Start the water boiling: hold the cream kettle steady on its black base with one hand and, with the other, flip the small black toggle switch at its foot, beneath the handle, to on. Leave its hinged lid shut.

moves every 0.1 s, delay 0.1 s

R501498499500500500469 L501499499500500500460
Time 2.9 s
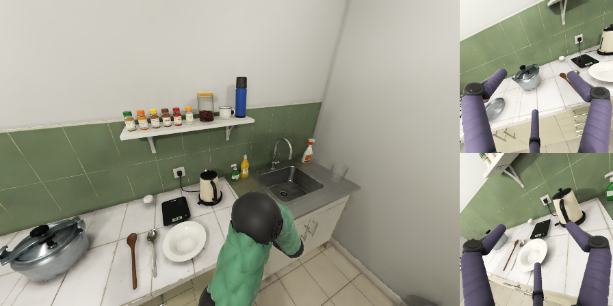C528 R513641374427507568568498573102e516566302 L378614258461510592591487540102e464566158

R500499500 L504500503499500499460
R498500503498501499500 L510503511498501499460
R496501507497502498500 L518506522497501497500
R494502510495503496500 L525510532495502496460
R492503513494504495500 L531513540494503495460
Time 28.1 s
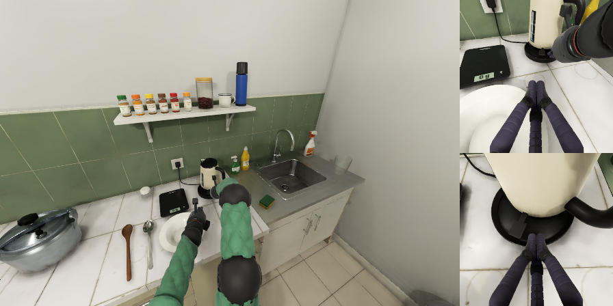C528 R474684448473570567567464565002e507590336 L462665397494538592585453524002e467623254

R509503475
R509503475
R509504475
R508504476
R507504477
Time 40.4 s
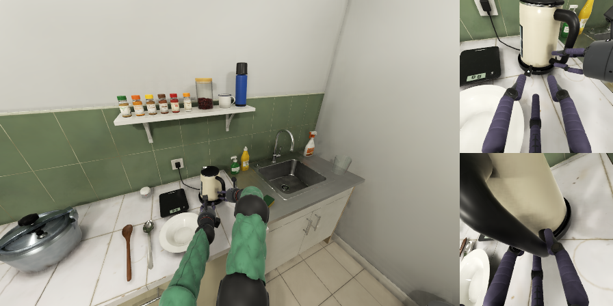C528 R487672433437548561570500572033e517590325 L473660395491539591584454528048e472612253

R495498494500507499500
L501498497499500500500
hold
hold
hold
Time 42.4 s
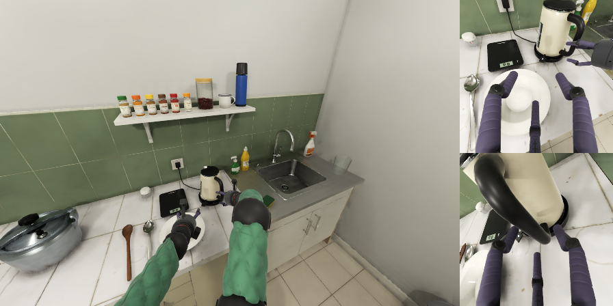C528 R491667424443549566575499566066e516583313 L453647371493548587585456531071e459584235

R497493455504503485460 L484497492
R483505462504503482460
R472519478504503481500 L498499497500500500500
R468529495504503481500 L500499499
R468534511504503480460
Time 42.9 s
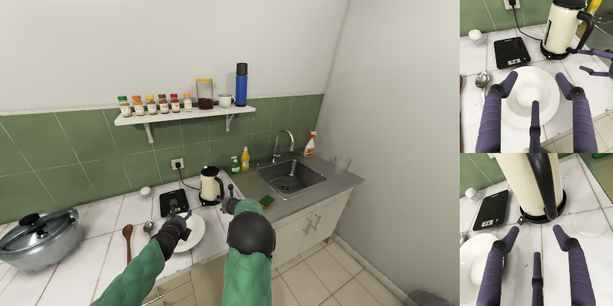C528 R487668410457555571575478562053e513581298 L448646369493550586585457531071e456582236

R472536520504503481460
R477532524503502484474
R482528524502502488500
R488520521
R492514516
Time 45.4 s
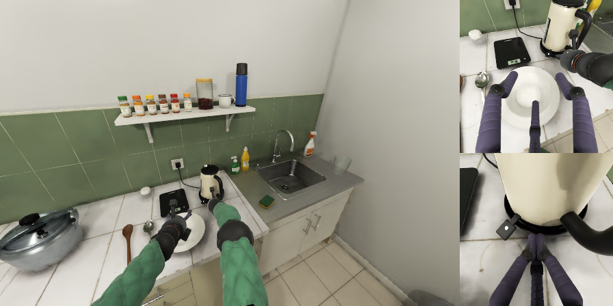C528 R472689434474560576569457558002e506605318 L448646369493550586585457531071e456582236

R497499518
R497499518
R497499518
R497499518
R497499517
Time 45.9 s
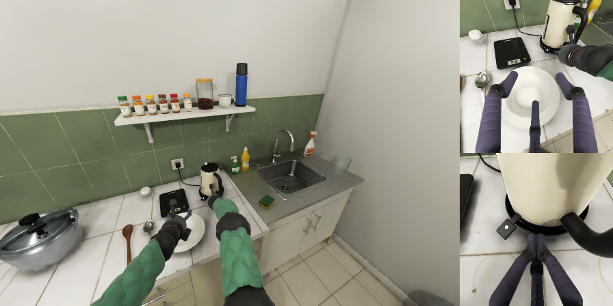C528 R470689441474560575569457558002e505605323 L448646369493550586585457531071e456582236

R498499515
R498499512
R499499510
hold
hold
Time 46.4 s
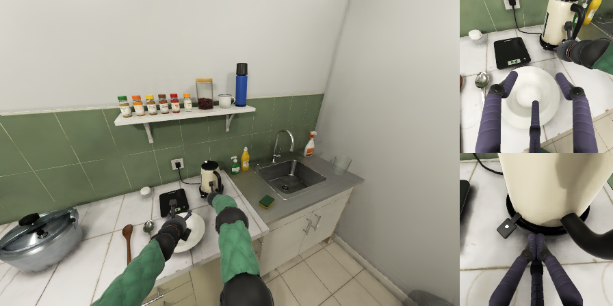C528 R469689446474560576569457558002e504605328 L448646369493550586585457531071e456582236

hold
hold
R503492494
R506484485
R510473472
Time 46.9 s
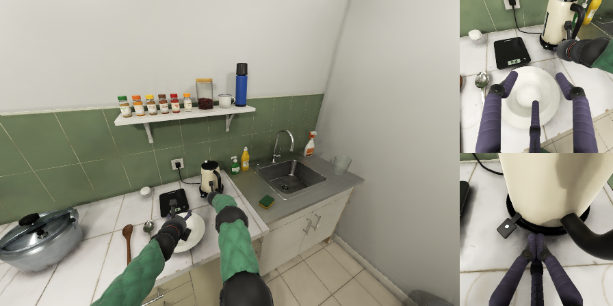C528 R469688446474560576569457558002e504604327 L448647369493550586585457531071e456582235

R513464462500500500540
R515458455500500500540 L501497497
R516457453500500500540
R515459454500500500540
R514462457499500500540
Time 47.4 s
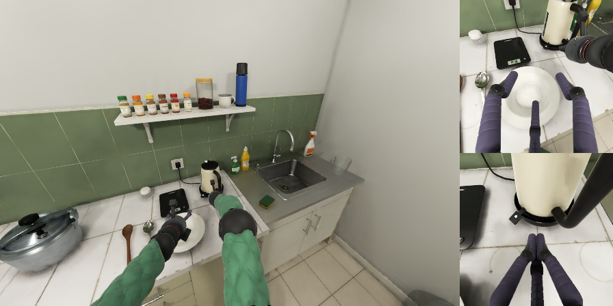C528 R475673431474559576570457557009e509589310 L448646369494550586585457531071e456582235

R511468464499500500540
R509475472499500500536
R506485483
R503492491
hold
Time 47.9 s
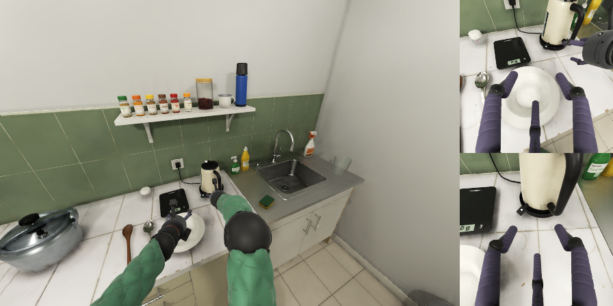C528 R479663419474560576570457557071e512580300 L448646369493550586585457531071e456582235

hold
hold
hold
R501498498
hold
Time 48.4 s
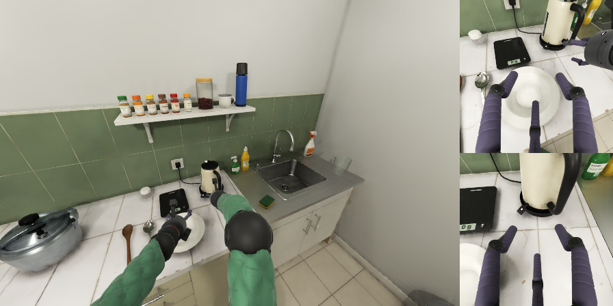C528 R479663419474560576570457558071e512579300 L448646369493550586585457531071e456582235

hold
hold
hold
hold
hold
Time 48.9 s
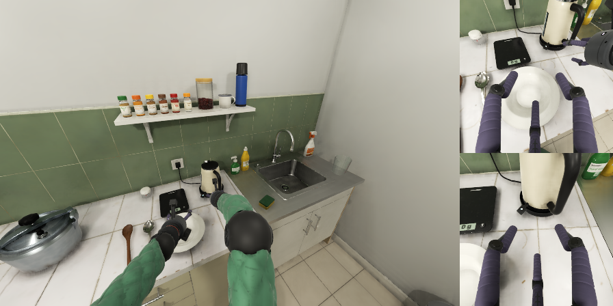C528 R479663419474560576570457558071e512579300 L448646369493550586585457531071e456582235

done
